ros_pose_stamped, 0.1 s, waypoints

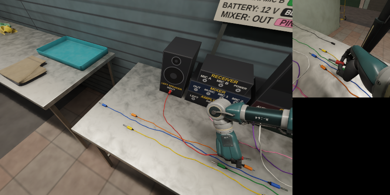R 285 -379 96, -15 -51 -85, -96 29 0, 2, tips 19 33 107, 18 56 109, 7 45 63, -10 43 56, -22 42 51. Base. Camera 131 -9 653, 67 -3 -74, -5 -100 0
pose: {position: {x: 0.2850, y: -0.3789, z: 0.0959}, orientation: {x: 0.571, y: -0.772, z: 0.166, w: 0.223}}
gripper: {position: 0.0019}
thumb: {thumb_x: 0.0187, thumb_y: 0.0335, thumb_z: 0.1069}
index: {index_x: 0.0184, index_y: 0.0560, index_z: 0.1091}
middle: {middle_x: 0.0065, middle_y: 0.0448, middle_z: 0.0627}
ring: {ring_x: -0.0101, ring_y: 0.0433, ring_z: 0.0556}
little: {little_x: -0.0220, little_y: 0.0421, little_z: 0.0506}
base: {forward: 0.0000, left: 0.0000, turn_left: 0.000}

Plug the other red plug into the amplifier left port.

pose: {position: {x: 0.2860, y: -0.3795, z: 0.0953}, orientation: {x: 0.571, y: -0.773, z: 0.166, w: 0.223}}
gripper: {position: 0.0000}
thumb: {thumb_x: 0.0199, thumb_y: 0.0495, thumb_z: 0.0977}
index: {index_x: 0.0223, index_y: 0.0397, index_z: 0.0986}
middle: {middle_x: 0.0066, middle_y: 0.0448, middle_z: 0.0626}
ring: {ring_x: -0.0102, ring_y: 0.0435, ring_z: 0.0555}
little: {little_x: -0.0212, little_y: 0.0412, little_z: 0.0513}
base: {forward: 0.0226, left: -0.0101, turn_left: 0.088}
